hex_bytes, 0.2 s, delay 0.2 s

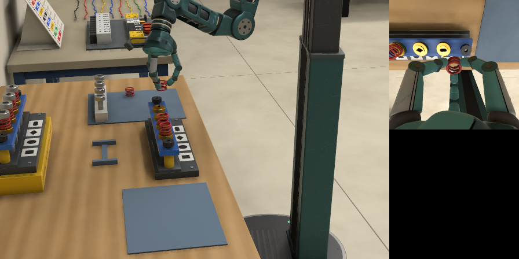R -109 621 1791, 1 100 1, 36 -1 93, 29, tips 0 -23 151, 19 11 151, -20 11 151. Base. Camera 1627, -1 40 92, 100 1 0

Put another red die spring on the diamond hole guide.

7806B78AB800800800E78800800800800800800800800800800800800
